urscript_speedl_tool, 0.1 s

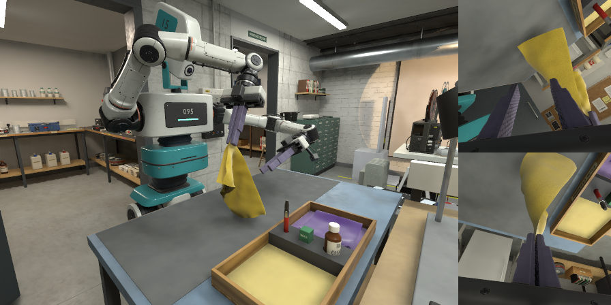R 8 96 626, -24 87 -44, 86 -2 -52, 2. L 137 220 771, -75 42 -51, 33 -43 -84, 50. Base. Camera 364, 0 20 98, 100 1 0

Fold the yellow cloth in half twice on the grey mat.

speedl(in_tool([-0.053, -0.005, -0.078, -0.07, -0.39, -0.10]), a=5) # right
rq_move(249) # right
speedl(in_tool([-0.015, -0.005, 0.033, -0.20, -0.18, -0.40]), a=5) # left
rq_move(165) # left
set_base([0.000, 0.000, 0.00])
